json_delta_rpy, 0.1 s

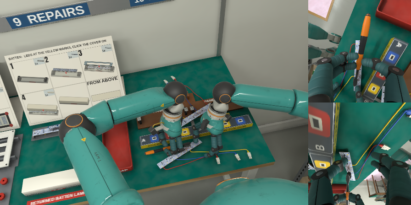R 416 4 28, -20 32 -93, -91 -41 5, 55, tips 0 -37 145, 12 35 146, -12 35 146. L 411 132 68, -22 21 -95, 92 37 -13, 7, tips 0 12 129, 12 -10 131, -12 -13 128. Base. Camera -82 176 910, 65 -3 -76, -17 -98 -10

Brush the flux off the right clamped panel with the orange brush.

{"right": {"grip": 0.47}, "left": {"position": {"x": 1.2, "y": -6.3, "z": -7.0}, "rotation": {"roll": -1.0, "pitch": -1.0, "yaw": 2.5}, "grip": 0.00}}
